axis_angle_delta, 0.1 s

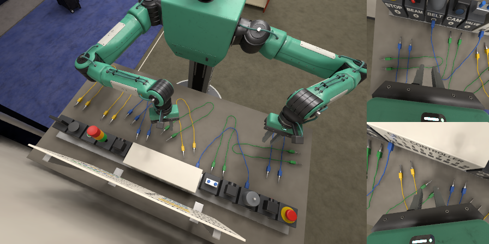R 555 30 138, 21 13 -97, 51 -86 0, 28. L 467 440 189, 27 1 -96, 1 -100 0, 21. Base. Camera 784 187 819, -38 -13 -91, -37 93 2

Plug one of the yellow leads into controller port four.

right position: 1.4 5.2 -2.4; rotation: 0.39 -0.51 -0.76 0.6
left position: 0.0 0.0 0.0; rotation: -0.73 -0.53 -0.43 0.1
base: 0.0 0.0 0.0
